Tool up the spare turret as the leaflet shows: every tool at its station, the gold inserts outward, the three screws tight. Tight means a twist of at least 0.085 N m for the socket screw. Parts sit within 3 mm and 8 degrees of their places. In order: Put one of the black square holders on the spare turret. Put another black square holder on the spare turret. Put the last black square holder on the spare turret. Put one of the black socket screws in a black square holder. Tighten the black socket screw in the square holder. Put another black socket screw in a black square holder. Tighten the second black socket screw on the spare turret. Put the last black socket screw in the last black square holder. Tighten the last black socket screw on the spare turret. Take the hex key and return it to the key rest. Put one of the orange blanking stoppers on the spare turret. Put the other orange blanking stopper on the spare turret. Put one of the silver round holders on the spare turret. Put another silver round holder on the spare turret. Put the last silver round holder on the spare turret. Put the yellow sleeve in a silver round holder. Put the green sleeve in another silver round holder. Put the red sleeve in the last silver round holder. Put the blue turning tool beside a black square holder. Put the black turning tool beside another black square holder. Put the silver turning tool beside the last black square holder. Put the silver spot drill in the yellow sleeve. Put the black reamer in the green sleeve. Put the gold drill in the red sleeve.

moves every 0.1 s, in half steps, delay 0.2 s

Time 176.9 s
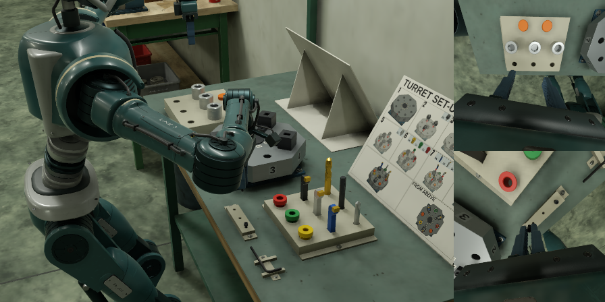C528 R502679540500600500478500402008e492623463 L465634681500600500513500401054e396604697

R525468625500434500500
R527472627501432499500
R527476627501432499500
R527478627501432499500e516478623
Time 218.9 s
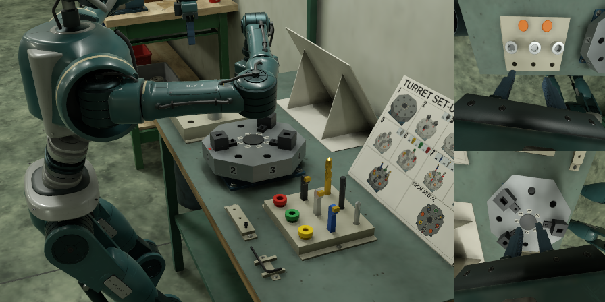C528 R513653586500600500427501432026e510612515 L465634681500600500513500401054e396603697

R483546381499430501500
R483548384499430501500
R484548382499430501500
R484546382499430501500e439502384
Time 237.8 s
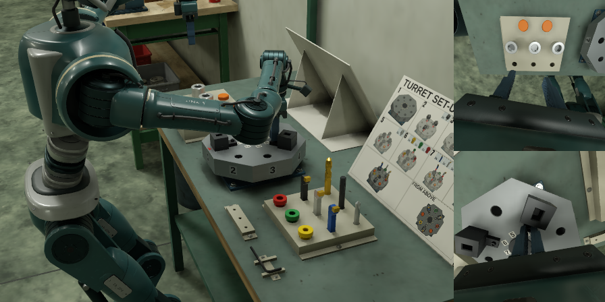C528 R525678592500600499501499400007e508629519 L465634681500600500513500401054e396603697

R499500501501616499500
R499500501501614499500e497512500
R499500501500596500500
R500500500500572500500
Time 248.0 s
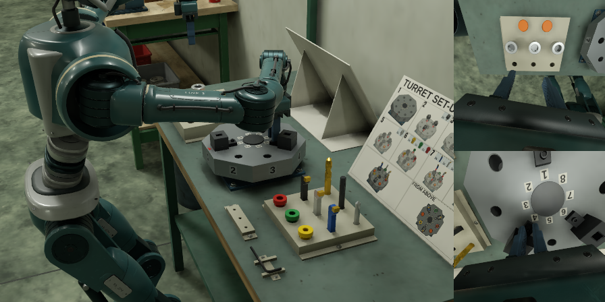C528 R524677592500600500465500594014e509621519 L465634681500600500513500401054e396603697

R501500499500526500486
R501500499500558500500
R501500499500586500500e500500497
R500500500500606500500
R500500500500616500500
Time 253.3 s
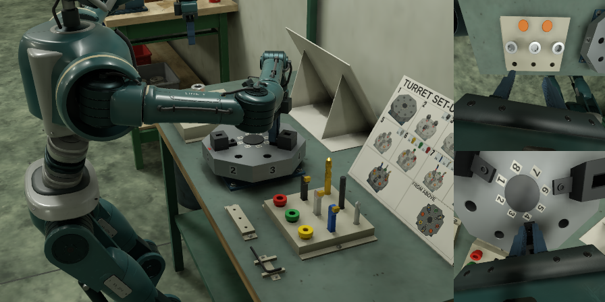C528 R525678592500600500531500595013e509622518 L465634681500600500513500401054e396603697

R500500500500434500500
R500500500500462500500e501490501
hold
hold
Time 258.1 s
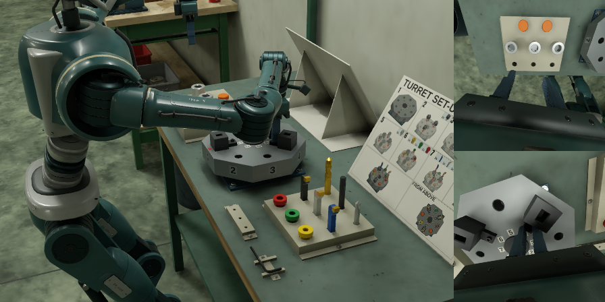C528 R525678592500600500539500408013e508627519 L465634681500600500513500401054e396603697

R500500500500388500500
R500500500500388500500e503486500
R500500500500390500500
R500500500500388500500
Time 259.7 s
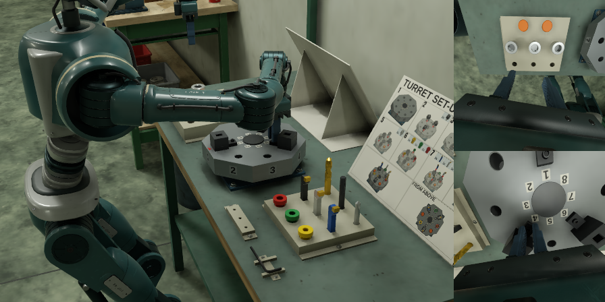C528 R524678592500600500458500591013e509621519 L465634681500600500513500401054e396603697

R501500499500526500486
R501500499500554500500
R500500500501582499500
R500500500500602500500e500500500
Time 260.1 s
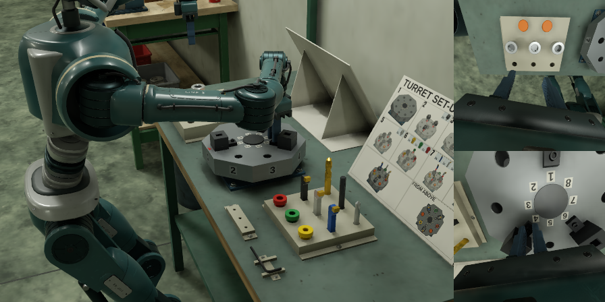C528 R525678592500600500460500592010e509621519 L465634681500600500513500401054e396603697

R500500500500608500500
R500500500500610500500
R500500500500610500500
R500500500500612500500
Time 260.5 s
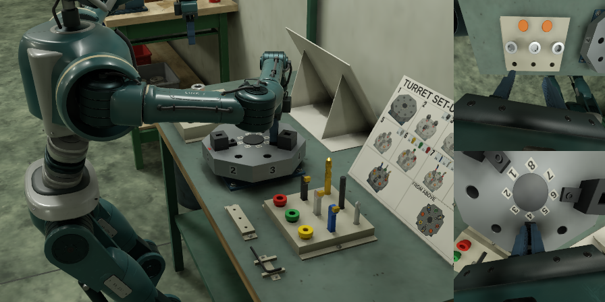C528 R525678592500600500528500596008e509622518 L465634681500600500513500401054e396603697

R500500500500612500500e499506499
R500500500500610500500
R500500500500610500500
R501500501500610500500e499506501
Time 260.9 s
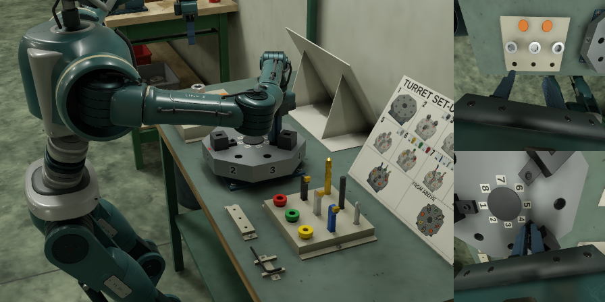C528 R525678592500600500590500544008e509624518 L465634681500600500513500401054e396603697

R501500501500612500500
R500500500500612500500
R500500500500610500500e499506499
R500500500500610500500
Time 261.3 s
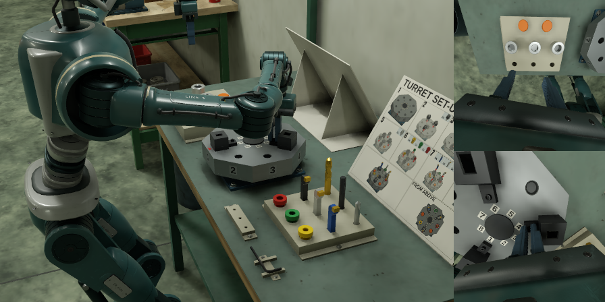C528 R525678592500600499593500463008e509625519 L465634681500600500513500401054e396603697

R501500501500612500500
R501500501500612500500
R501500501501612499500e499508499
R500500500501612499500
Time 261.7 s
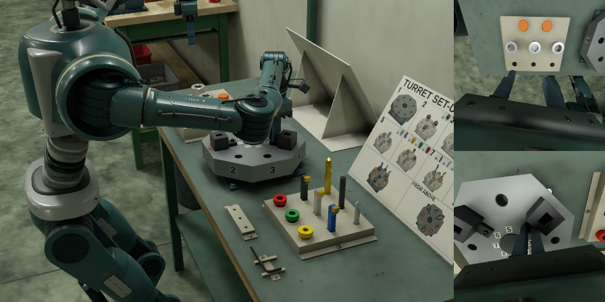C528 R525678592499600499536500407007e508627519 L465634681500600500513500401054e396603697

R500500500500612500500
R500500500500612500500
R501500501500612500500e497510503
R501500501500606500500
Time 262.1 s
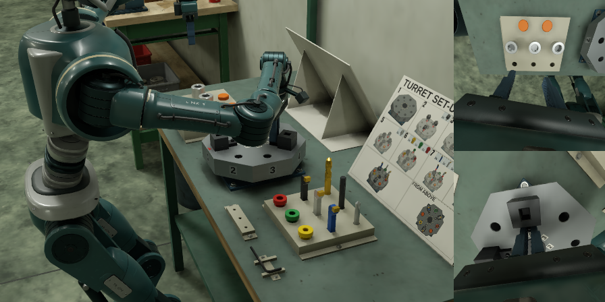C528 R525678592500600500454500411007e508630519 L465634681500600500513500401054e396603697

R500500500500590500500
R500500500500568500500
R500500500500538500500
R500500500500514500500
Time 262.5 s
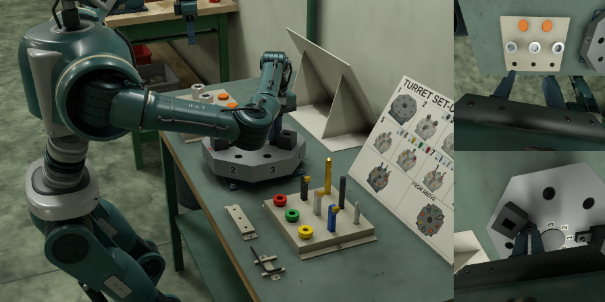C528 R524678592499600500405500467008e507633520 L465634681500600500513500401054e396603697

hold
hold
R500500500500502500514
R500500500500502500506
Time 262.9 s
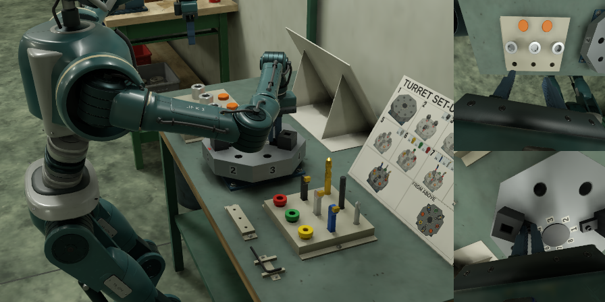C528 R524678592500600500401500484008e507634520 L465634681500600500513500401054e396603697

hold
hold
hold
hold
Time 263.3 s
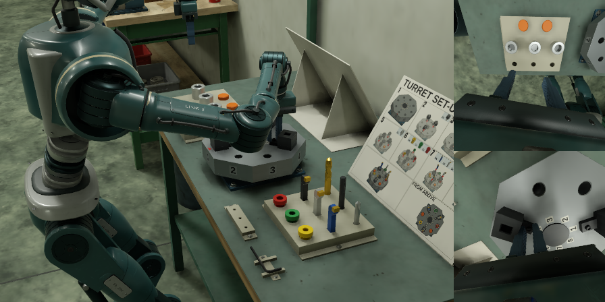C528 R524678592500600500401500485013e507634520 L465634681500600500513500401054e396603697

R503486500
R503468500
R502438496e509468497
R500414486501498499500e512456489
R499400467507498499500e512456463
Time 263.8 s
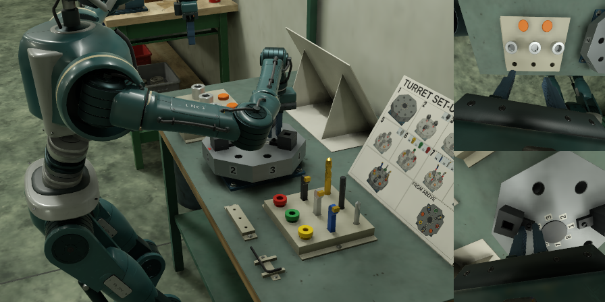C528 R524674592499600500401499484014e507633520 L465634681500600500513500401054e396603697

R493404446513496502500e511450434
R489434419518496505500e501472394
R487466399522496506500e485500365
R486502389525494506500
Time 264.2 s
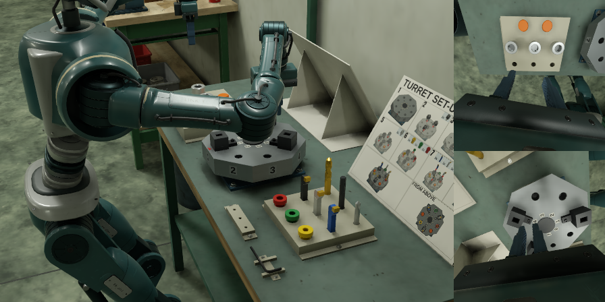C528 R523654583499600508402501482014e509623512 L465634681500600500513500401054e396603697

R487524388527494508500
R487536385527494508500
R486538387525494506500
R486540389524494508500
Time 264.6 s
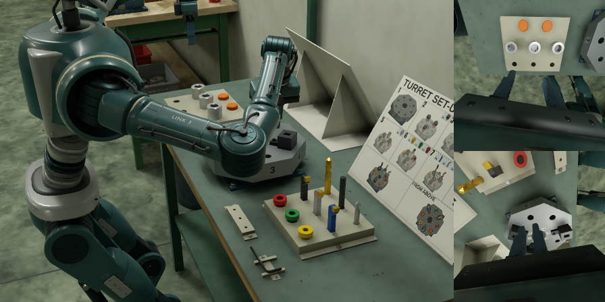C528 R521655559494596527402500479014e503626482 L465634681500600500513500401054e396603697

R487542388524494508500
R488540389524494508500
R487538388524494508500
R486538389525494506500
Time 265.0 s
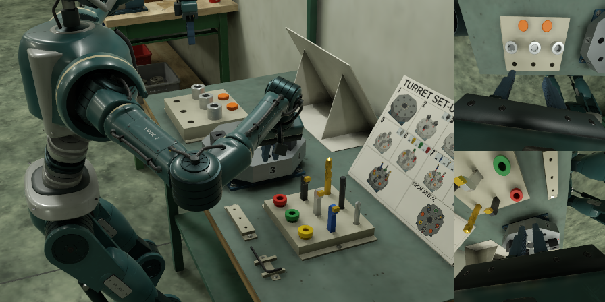C528 R518664535488589544403500475014e482625454 L465634681500600500513500401054e396603697

R486540387525494506500
R487538388524494508500
R487538388524494508500
R485548395524494508500
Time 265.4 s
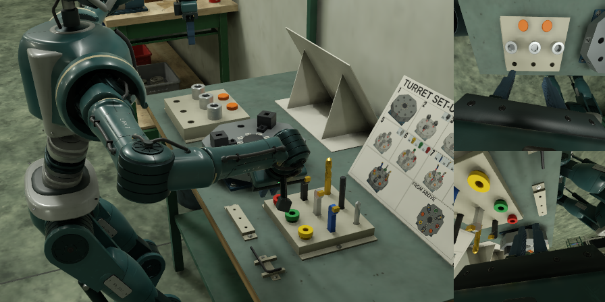C528 R515672511482579559404500471014e464612441 L465634681500600500513500401054e396603697

R487560405521494508500
R492574430515496505500
R495578457508498503500
R495564480504498502500
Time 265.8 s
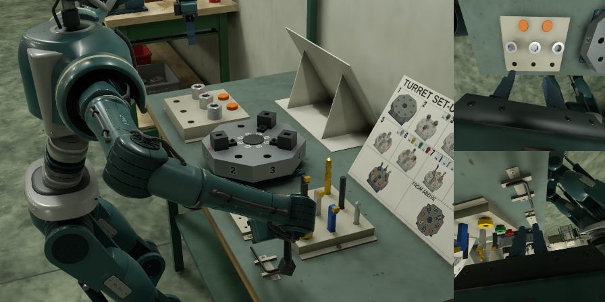C528 R512683489476567571405500468014e460609439 L465634681500600500513500401054e396603697

R497542494
R499522501
hold
R500500500
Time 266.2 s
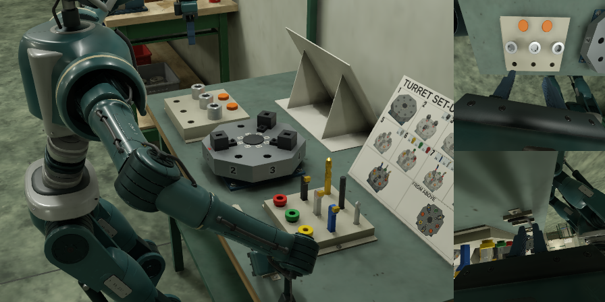C528 R512695485475564573406500467014e464616441 L465634681500600500513500401054e396603697

hold
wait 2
R499506501
R497512500500498500500
R497516500
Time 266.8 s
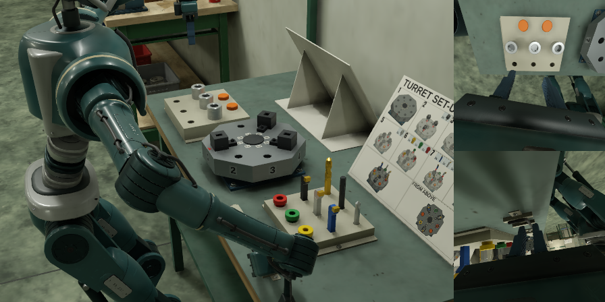C528 R512695485475564572406500467014e464617441 L465634681500600500513500401054e396603697

R500514500
R500508500
hold
hold
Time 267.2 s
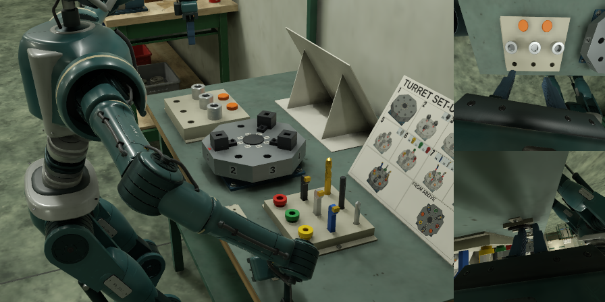C528 R511698485474564572406500466014e465619442 L465634681500600500513500401054e396603697

R500500500500500500486
hold
hold
hold
hold
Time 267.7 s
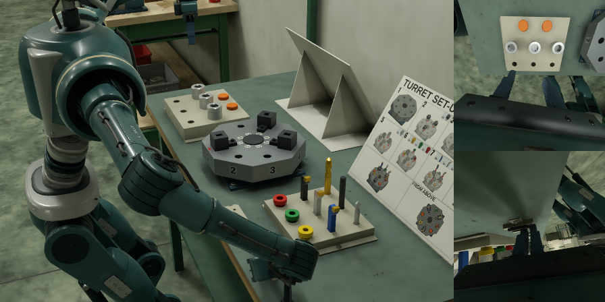C528 R511699485474564572406500466005e465619442 L465634681500600500513500401054e396603697

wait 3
R500486500
R500470503
R500448514494494497500
R499430528487486495500
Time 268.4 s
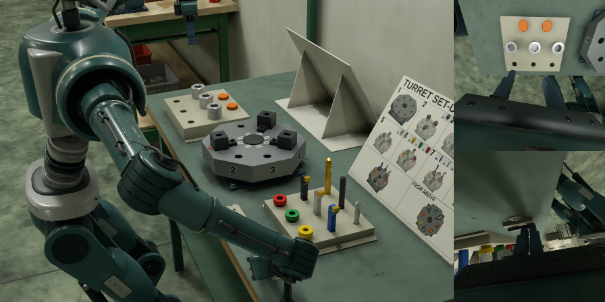C528 R511697485474564572406500466005e465618442 L465634681500600500513500401054e396603697

R502422551479474492500
R503424572471464487500
R506434588467458479500
R509444594467454474500
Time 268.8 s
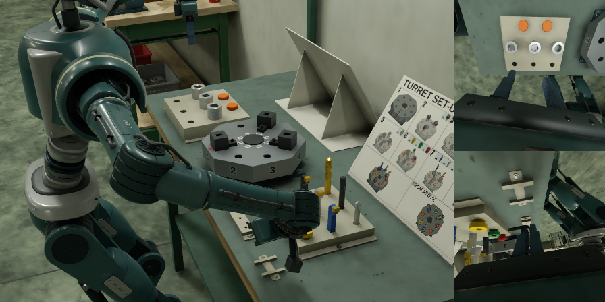C528 R511682493468574559412500453005e462612440 L465634681500600500513500401054e396603697

R510452598467452471500
R510456598468454467500e583554561
R512460602471452464500e592540576
R516462606474450461500
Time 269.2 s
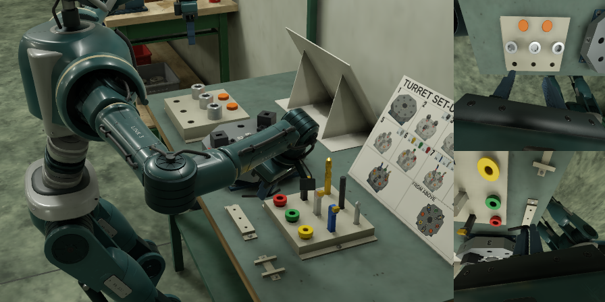C528 R513670514470591527433500426005e473621446 L465634681500600500513500401054e396603697

R519464609480450459500e590508600
R519462615483450456500e583472598
R519464615487450454500e570450594
R519464618493448452500e557446597
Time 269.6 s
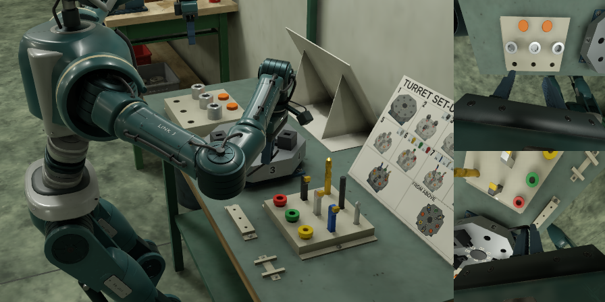C528 R517662537494600502465500406005e493627465 L465634681500600500513500401054e396603697

R518468621497446450500e543454589
R520472625500448450500e535470591
R520480628507448452500e524486583
R517490625511448454500e514500570
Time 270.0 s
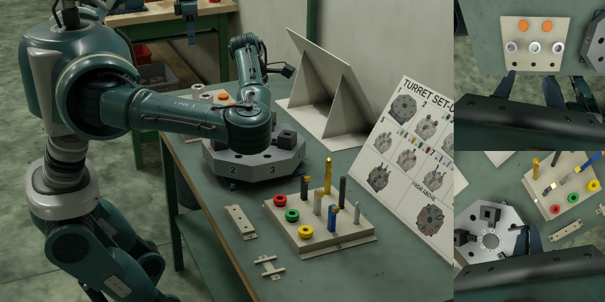C528 R521654563531595501503500400005e506617486 L465634681500600500513500401054e396603697

R513508606512454461500e507520545
R509530582513466471500e501540533
R506536547509480483500
R502532517
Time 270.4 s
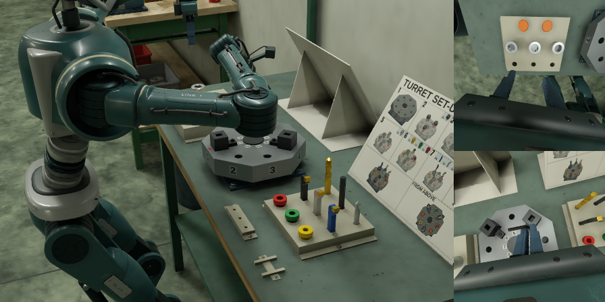C528 R524654587555580521537499407005e509616502 L465634681500600500513500401054e396603697

R501520501
R501508499501500501500
hold
hold
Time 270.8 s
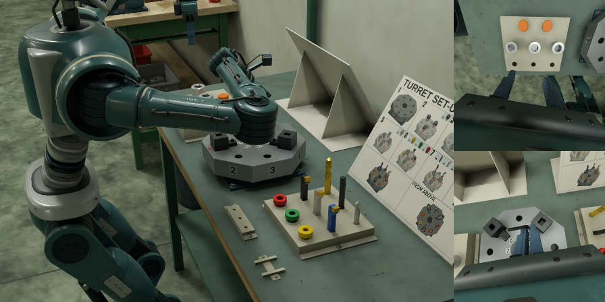C528 R525659592558577527543500410005e509621504 L465634681500600500513500401054e396603697

R499506499500502500500
R499510499500504500500
R500512500500504500500
R500510500
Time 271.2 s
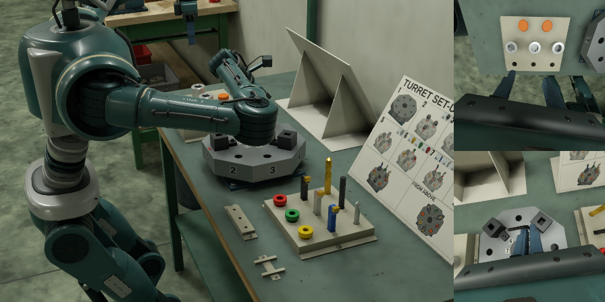C528 R525660592558577527542500409005e509622504 L465634681500600500513500401054e396603697

R500506500
hold
hold
R500502500500510500500
R500502500500520500500
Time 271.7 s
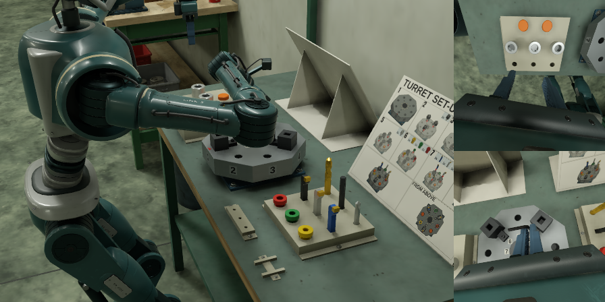C528 R525661592558577526541500409005e509623504 L465634681500600500513500401054e396603697

R500502500499528501500
R500502500499534501500
R500502500500536500500
R500504500500536500500e499502545
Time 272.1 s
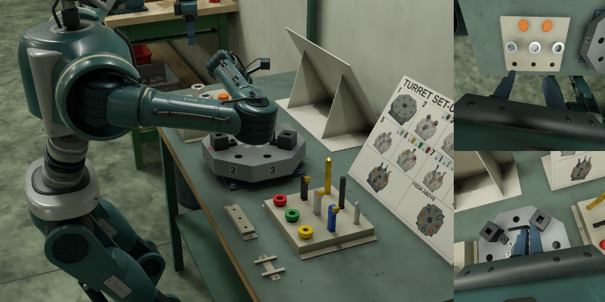C528 R525661592561577518529500404005e509623509 L465634681500600500513500401054e396603697

R500504500501536501500
R500504500501538501500e498490544
R500504500500536500500e498480541
R500504500499532501500e498478535
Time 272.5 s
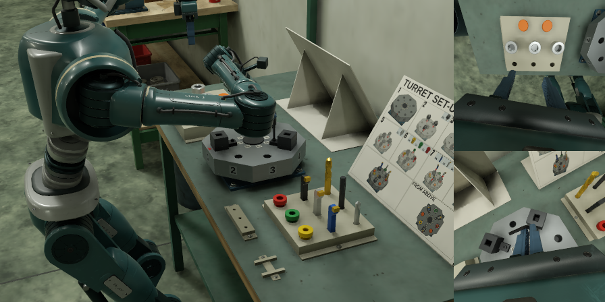C528 R524661592564577501502500400004e509624519 L465634681500600500513500401054e396603697

R501504499499520501500
hold
R501504499501502501500
hold
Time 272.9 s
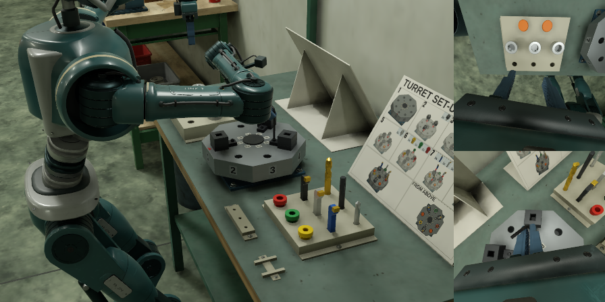C528 R524661592563577487480500402004e508620526 L465634681500600500513500401054e396603697

R501504499500498500500
R501504499500484500500e505478485
R501500499499474501500e508468470
R501490499499480501500
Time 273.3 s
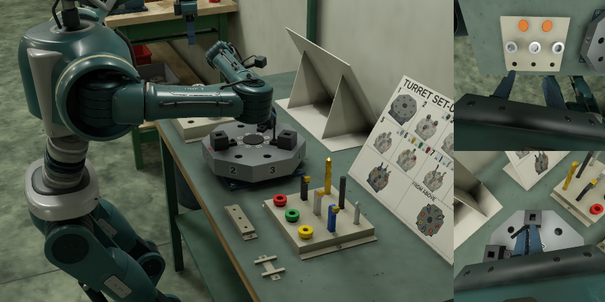C528 R524661592563577487480500402004e508620526 L465634681500600500513500401054e396603697

R501474499499488501500
R503452500500476500500e505464470
R501444501501456499500
R501456501500438500500
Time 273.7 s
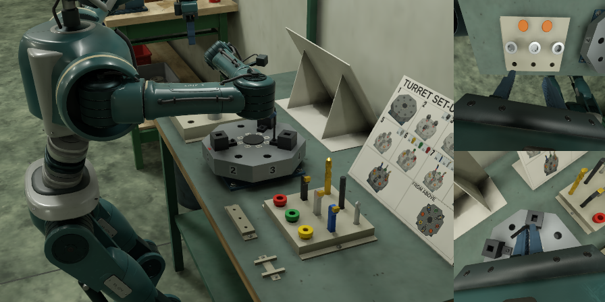C528 R525659591564577496494500400004e510615521 L465634681500600500513500401054e396603697

R501476501500428500500
R501492501500426500500
R500506500500428500500
R499526499501432499500
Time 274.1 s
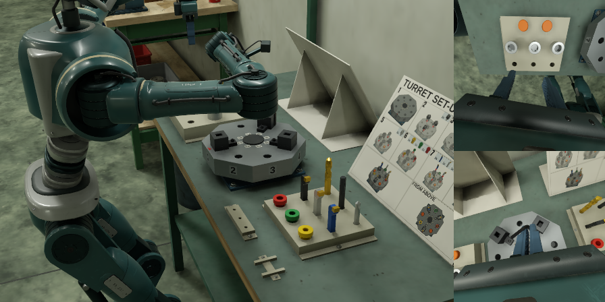C528 R525650592560577523536500407004e510610507 L465634681500600500513500401054e396603697

R497542497501440499500
R499544499500462500500
R500534500500484500500
R499520501
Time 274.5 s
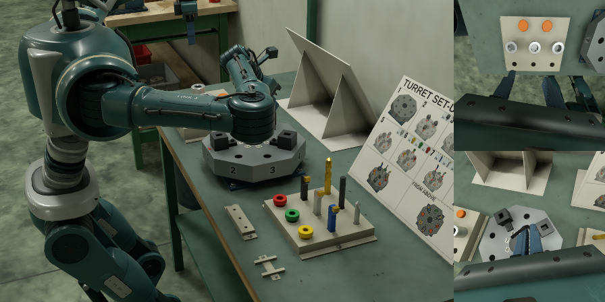C528 R525655592542576549576500435004e507614490 L465634681500600500513500401054e396603697

hold
hold
hold
R500502500500498500500
